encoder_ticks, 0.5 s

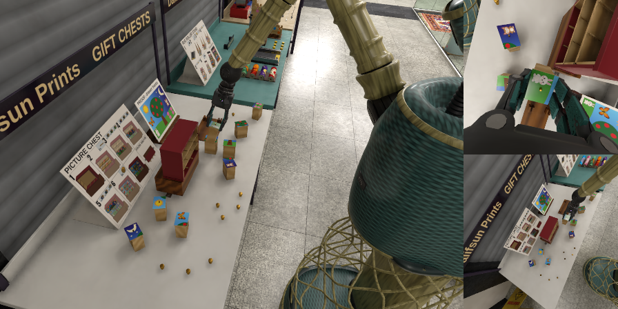R joints 149 27 -15 116 6 -19 66, 654 -444 200, 23 19 -95, 96 -19 20, 45. Torso joints 702. Base. Camera 621 647 987, -3 -75 -66, -100 0 5
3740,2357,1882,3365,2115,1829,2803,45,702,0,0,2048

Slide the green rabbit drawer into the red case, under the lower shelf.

3766,2525,1963,3482,2038,2038,2659,36,702,0,0,2048
